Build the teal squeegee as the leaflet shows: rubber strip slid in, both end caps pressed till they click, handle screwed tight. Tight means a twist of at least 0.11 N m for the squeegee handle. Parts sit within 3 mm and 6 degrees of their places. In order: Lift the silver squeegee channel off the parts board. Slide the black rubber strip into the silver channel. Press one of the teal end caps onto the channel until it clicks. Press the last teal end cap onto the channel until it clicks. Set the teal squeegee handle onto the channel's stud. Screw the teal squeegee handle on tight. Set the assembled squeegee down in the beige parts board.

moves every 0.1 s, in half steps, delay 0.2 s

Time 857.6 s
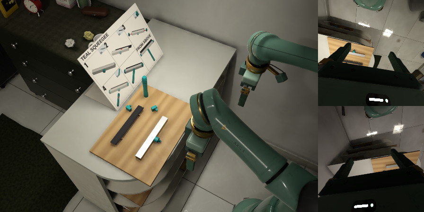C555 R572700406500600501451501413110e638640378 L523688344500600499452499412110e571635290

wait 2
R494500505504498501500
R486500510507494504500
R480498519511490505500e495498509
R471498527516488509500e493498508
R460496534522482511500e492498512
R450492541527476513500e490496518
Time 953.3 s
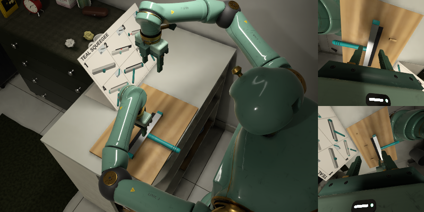C555 R489692432498600500575501434060e554656457 L473742393499600499414500550046e465689321

hold
hold
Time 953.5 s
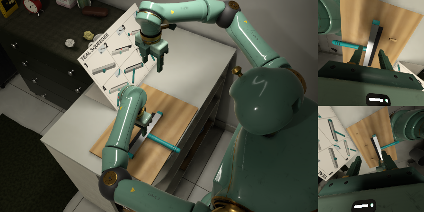C555 R489692432498600500575501434060e554656457 L473742393499600499414500550046e465689321

done
